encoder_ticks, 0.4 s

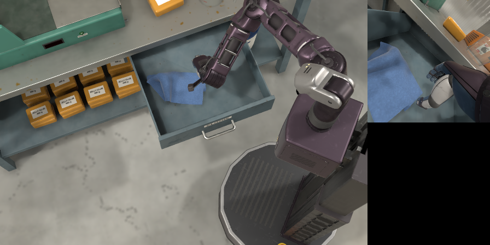R joints 73 36 -121 104 33 -81 137, 458 -185 785, 0 0 -100, 70 -71 0, 51, tips 13 8 104, 17 71 106, 4 71 105, -10 71 102, -23 74 92. Torso joints 698. Camera 147 503 2571, 15 -27 -95, -91 -41 -3
2883,2462,676,3232,2425,1128,3604,51,13,8,104,17,71,106,4,71,105,-10,71,102,-23,74,92,698

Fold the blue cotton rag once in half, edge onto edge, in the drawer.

2874,2391,635,3110,2550,1134,3750,50,13,8,104,17,71,105,4,71,105,-10,71,102,-23,74,92,699
